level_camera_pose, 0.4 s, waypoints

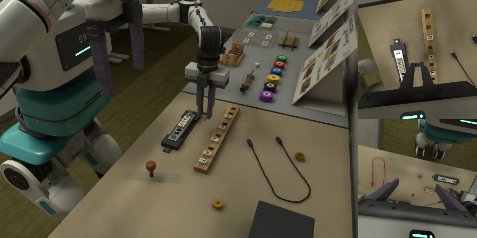R -120 284 571, 0 100 0, 35 0 94, 128. L 85 536 797, 0 100 0, 91 0 -42, 21. Base. Camera 613, 0 57 82, 100 0 0
R470571393500600500535500594128 L521634449500600500591500458021 B500500500

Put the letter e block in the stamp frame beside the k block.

L508634447500600500591500458017
